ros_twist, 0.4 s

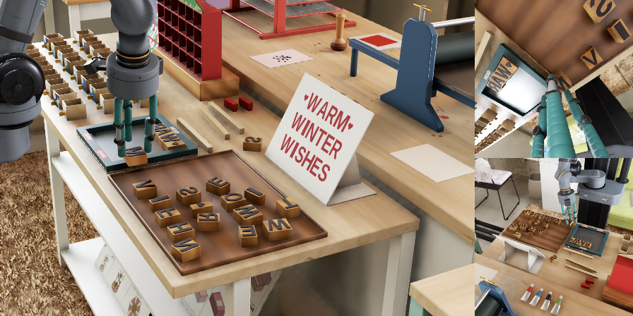R 361 -51 73, 2 21 -98, -6 -98 -21, 47. Base. Camera -115 -1456 766, 41 80 -44, 89 -45 1

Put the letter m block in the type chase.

twist: {linear: {x: 0.137, y: 0.252, z: 0.023}, angular: {x: 0.00, y: 0.00, z: 0.07}}
gripper: {position: 0.042}
cmd_vel: {linear: {x: 0.000, y: 0.000}, angular: {z: 0.000}}
